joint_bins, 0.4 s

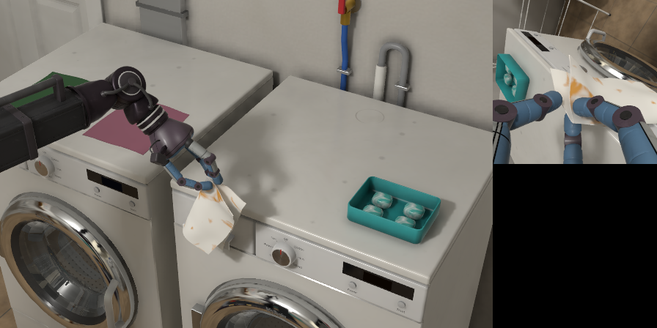R joints 61 121 88 -40 -71 -95, 272 -710 957, -37 -58 -73, 62 43 -66, 11, tips 0 -23 146, 7 3 145, -10 3 147. Torso joints 656. Camera -920 -501 1867, 79 -19 -58, -24 -97 -1

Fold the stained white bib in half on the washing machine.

128 128 128 128 128 128 0 128 128 128 128 128 128 128 128 128 96
